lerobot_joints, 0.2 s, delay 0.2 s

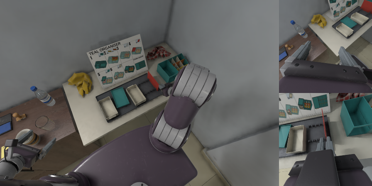R joints 59 34 83 54 -65 -49 9, 387 -440 112, 80 -1 -60, 0 -100 1, 10. L joints 54 14 34 131 92 51 -20, 334 272 304, 66 -42 -63, -69 -67 -27, 94. Torso joints 878. Base. Head -30 59. Camera 0 -34 918, 44 -26 -86, -50 -87 0
{"right_j1.pos": 59.3, "right_j2.pos": 34.2, "right_j3.pos": 82.8, "right_j4.pos": 54.4, "right_j5.pos": -65.0, "right_j6.pos": -48.7, "right_j7.pos": 9.4, "right_grip.pos": 11, "left_j1.pos": 54.4, "left_j2.pos": 14.3, "left_j3.pos": 33.9, "left_j4.pos": 131.1, "left_j5.pos": 92.3, "left_j6.pos": 51.1, "left_j7.pos": -19.5, "left_grip.pos": 100, "t1.pos": 877.7, "forward.pos": 0.0, "left.pos": 0.0, "turn_left.pos": 0.0, "pan.pos": -30.0, "tilt.pos": 59.0}

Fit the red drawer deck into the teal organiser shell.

{"right_j1.pos": 55.0, "right_j2.pos": 41.1, "right_j3.pos": 79.3, "right_j4.pos": 49.4, "right_j5.pos": -62.4, "right_j6.pos": -46.7, "right_j7.pos": 11.5, "right_grip.pos": 11, "left_j1.pos": 54.4, "left_j2.pos": 14.3, "left_j3.pos": 33.9, "left_j4.pos": 131.1, "left_j5.pos": 92.3, "left_j6.pos": 51.2, "left_j7.pos": -19.5, "left_grip.pos": 100, "t1.pos": 877.7, "forward.pos": 0.0, "left.pos": 0.2, "turn_left.pos": 0.0, "pan.pos": -30.0, "tilt.pos": 59.0}
